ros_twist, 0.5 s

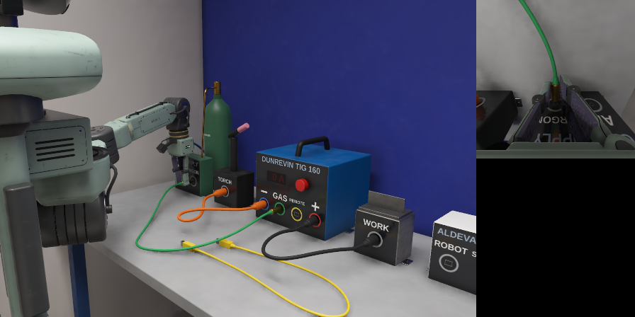R 773 426 63, 8 0 -100, 0 100 0, 15. Base. Camera -45 -698 450, 67 71 -22, 72 -69 0

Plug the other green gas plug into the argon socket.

twist: {linear: {x: 0.022, y: -0.001, z: 0.000}, angular: {x: 0.00, y: 0.00, z: 0.00}}
gripper: {position: 0.000}
cmd_vel: {linear: {x: 0.000, y: 0.000}, angular: {z: 0.000}}
